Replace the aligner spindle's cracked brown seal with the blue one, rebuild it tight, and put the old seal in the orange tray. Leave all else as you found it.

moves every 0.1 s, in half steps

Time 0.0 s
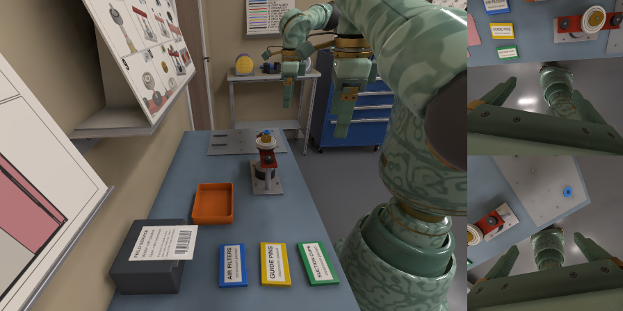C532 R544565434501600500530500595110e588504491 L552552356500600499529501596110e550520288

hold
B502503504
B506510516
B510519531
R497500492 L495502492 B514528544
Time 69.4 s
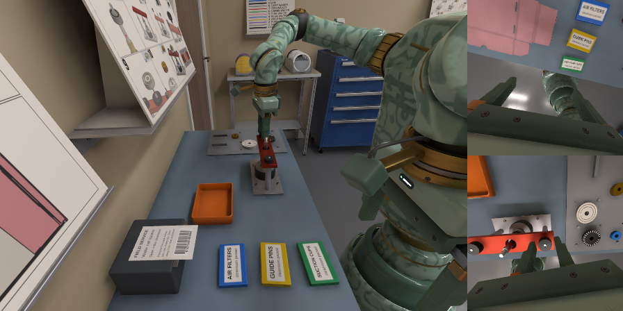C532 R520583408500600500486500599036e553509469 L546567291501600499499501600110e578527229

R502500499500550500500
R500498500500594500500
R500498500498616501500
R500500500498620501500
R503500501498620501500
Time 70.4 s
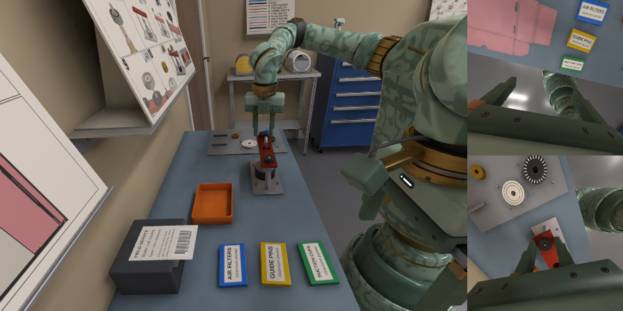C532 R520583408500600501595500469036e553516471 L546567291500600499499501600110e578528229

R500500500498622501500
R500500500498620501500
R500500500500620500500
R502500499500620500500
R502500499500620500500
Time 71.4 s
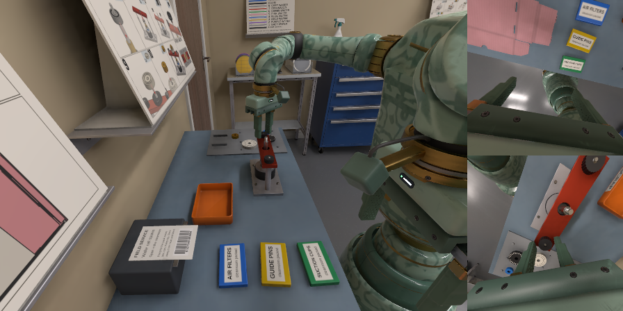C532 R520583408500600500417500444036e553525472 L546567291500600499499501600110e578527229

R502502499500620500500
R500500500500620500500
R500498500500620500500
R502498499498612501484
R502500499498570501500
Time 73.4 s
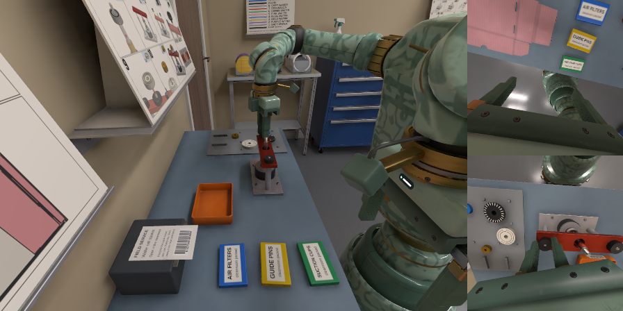C532 R520583408500600499539500408025e553521472 L546567291501600499499501600110e578527229

R503500501503380501500e500476494
R503500501503380501500
R503500501503380501500
R503500501502378499500
R503500501502378499500
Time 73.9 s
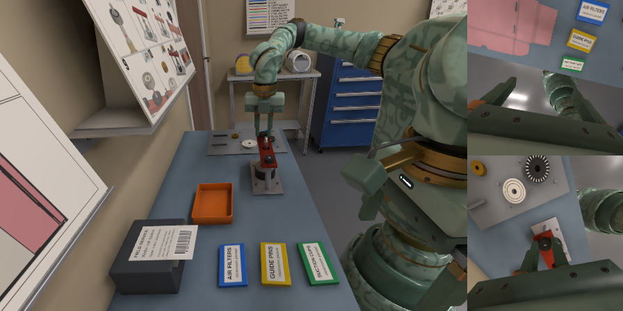C532 R520583408500600500600500495025e553516471 L546567291501600499499501600110e578527229

R503500501503380501500
R503500501503380501500
R503500501502380499500
R503500501502380499500
R503500501502380499500
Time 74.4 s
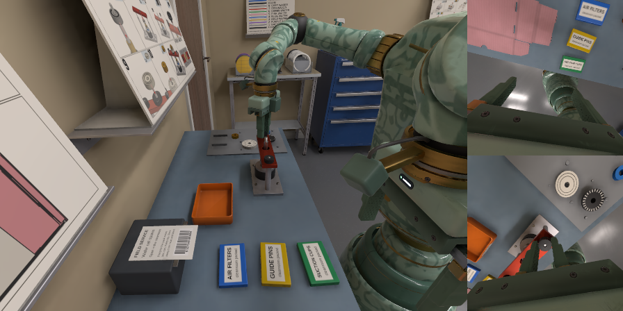C532 R520583408500600500548501588025e553512470 L546567291501600499499501600110e578527229

R503500501502380499500e500478489
R502500499502386499500
R503500501503428501500
R503500501503474501500
hold
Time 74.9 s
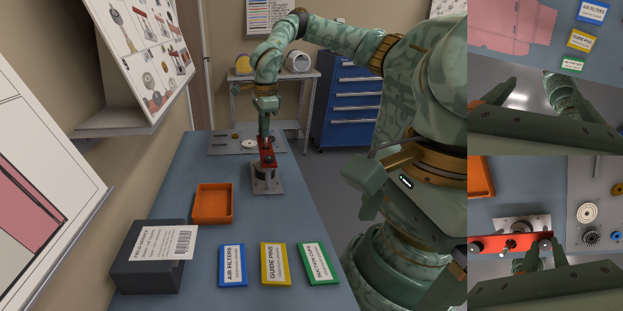C532 R520583408499600500485500599025e554508469 L546567291501600499499501600110e578527229

hold
R502500499502502499515
R502500499502502499511
R500498500502508499500
R501498502500550500500
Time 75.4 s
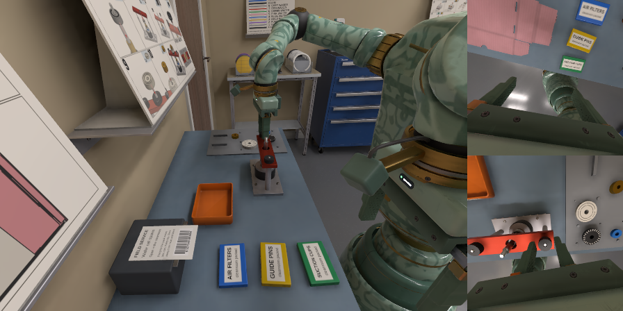C532 R520583408500600501491499600036e553508469 L546567291501600499499501600110e578527229

R500498500498594501500
R500498500498616501500
R500500500500620500500
R500500500500620500500
R500500500498620501500
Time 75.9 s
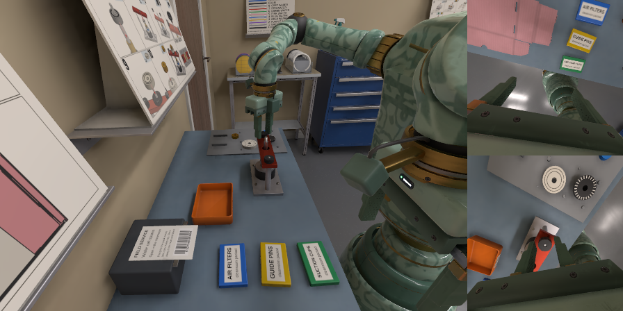C532 R520583408500600501583499555036e553512470 L546567291501600499499501600110e578527229

R501498502499622503500
R503500501501620502500
R502500499498620501500
R500500500498620501500
R500498500498620501500
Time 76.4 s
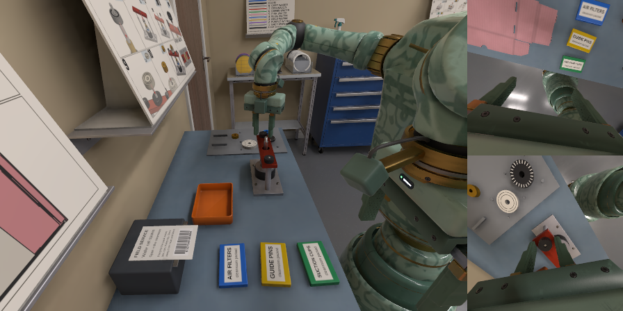C532 R520583408500600500586500449036e553517471 L546567291501600499499501600110e578527229

R502500499500620500500
R502500499500620500500e498512501
R500500500501620502500
R502498499498620501500
R502500499498620501500
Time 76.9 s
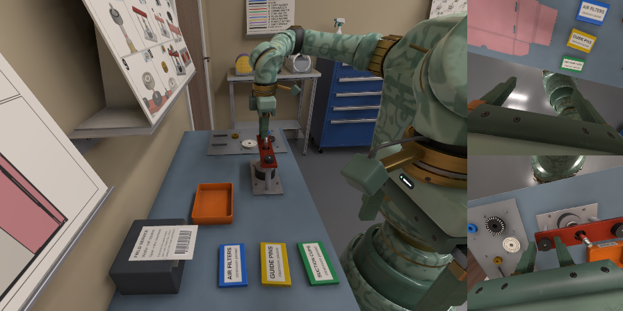C532 R520583408500600500491500400036e553521472 L546567291501600499499501600110e578527229

R501500502500620500500
R500500500500620500500
R500498500500620500500
R503500501500620500500
R501500502500620500500e501516502
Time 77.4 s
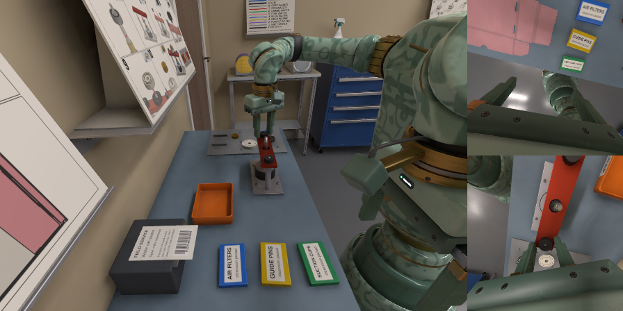C532 R520583408500600500407500464036e552527472 L546567291501600499499501600110e578527229

R500500500500620500500
R500500500501620502500
R502500499501612502479
R502498499498570501500
R502498499498526501500
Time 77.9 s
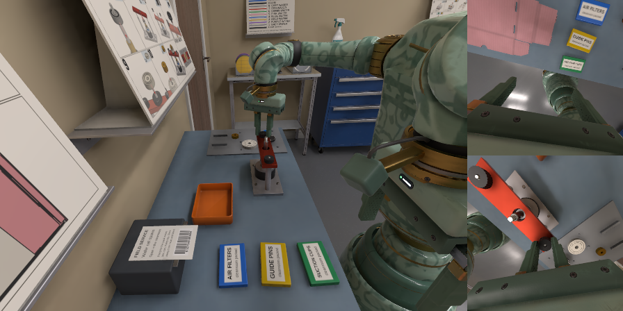C532 R520583408500600500413500548025e552532472 L546567291501600499499501600110e578527229

R500498500500504500500
R500498500500490500500
R500498500500450500500
R502498499500406500500
R502498499500384500500
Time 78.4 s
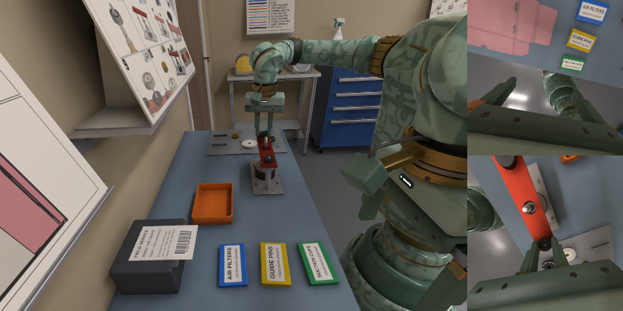C532 R520583408500600500400500504025e552530472 L546567291501600499499501600110e578527229

R502498499502380499500
R502498499502380499500
R502498499502378499500
R502498499502378499500
R502498499502380499500e502470499
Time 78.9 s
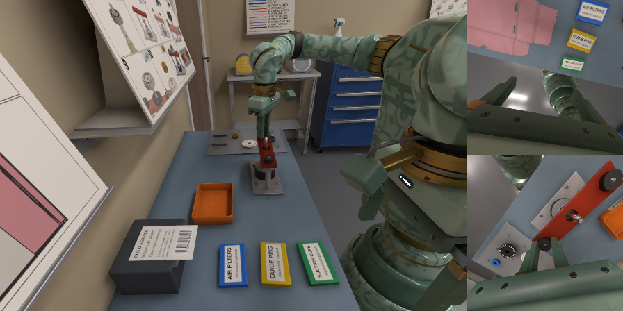C532 R520583408500600500453500412025e553525472 L546567291501600499499501600110e578527229

R503498501502380499500
R503498501502380499500
R503498501503380501500
R503498501503380501500
R503498501504380500500
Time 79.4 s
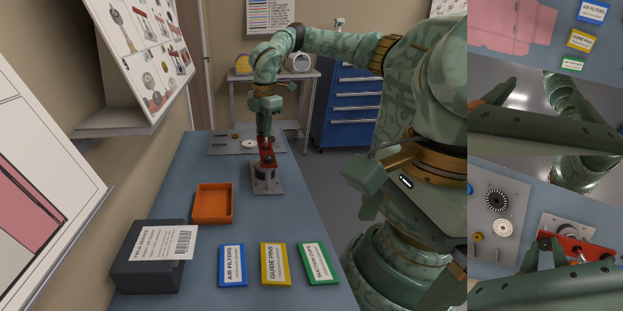C532 R520583408500600499559499419025e553519472 L546567291501600499499501600110e578527228

R503498501504380500500
R503498501503380501500
R503498501503380501500
R503498501503380501500
R501498502503380501500
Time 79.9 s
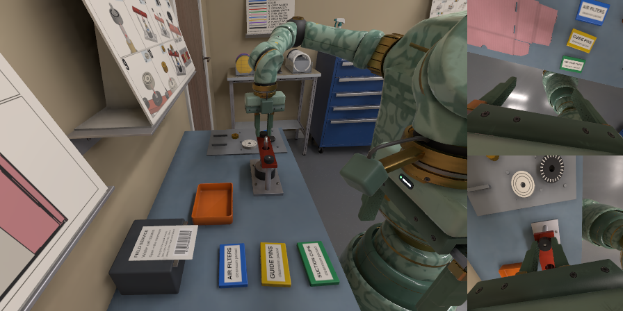C532 R520583408500600500598500517025e553515471 L546567291501600499499501600110e578527229

R501498502503380501500
R501496502502380499500
R501496502502380499500
R500496500500380500500
R500496500500380500500
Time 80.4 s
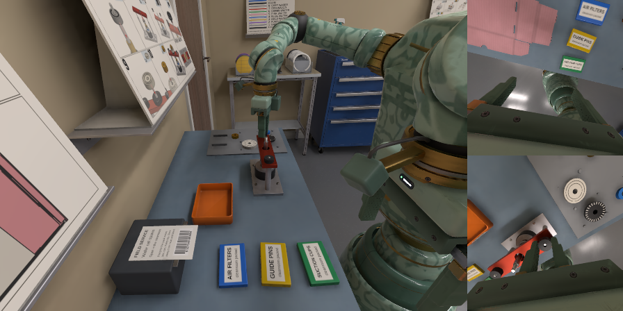C532 R520582408500600500528500596025e553511470 L546567291501600499499501600110e578527229

R502496499502388499500e502480495
R502498499502428499500
hold
R500498500500496500500
hold
hold
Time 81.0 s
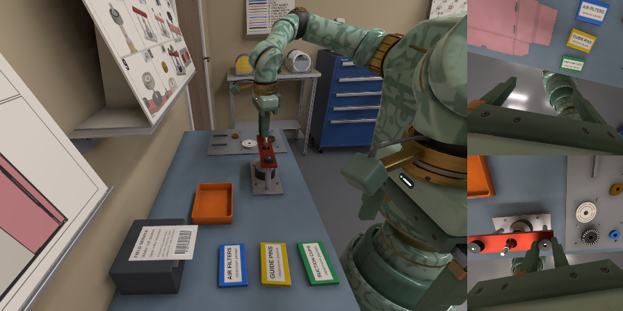C532 R520582408500600501485499599025e553508469 L546567291501600499499501600110e578527229

R500492500
R501484502
R503474501
R500472504500502500500
R485480523500508500500
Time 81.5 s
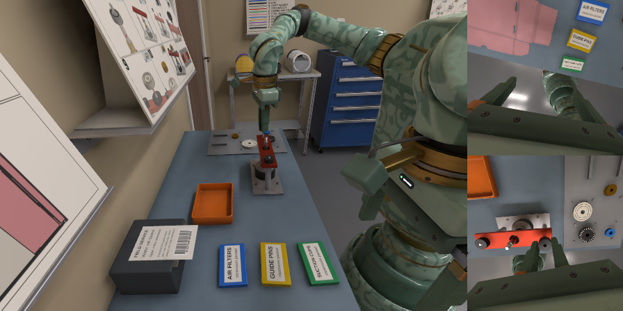C532 R520577409500600500486500599025e555506469 L546567291501600499499501600110e578527229

R471498546500514500500
R456522567500522500500
R446542582501526502500
R443556585501528502500
R443562585501528502500
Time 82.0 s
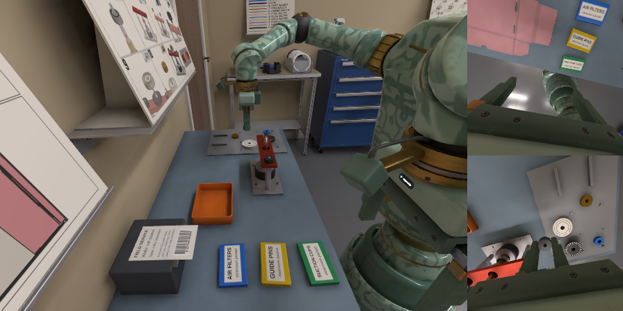C532 R507586428501600500508500600025e558512475 L546567291500600499499501600110e578527229

R444566582501530502500
R448568576501528502500
R460564561501524502500
R472558543501518502500
R485546521501510502500
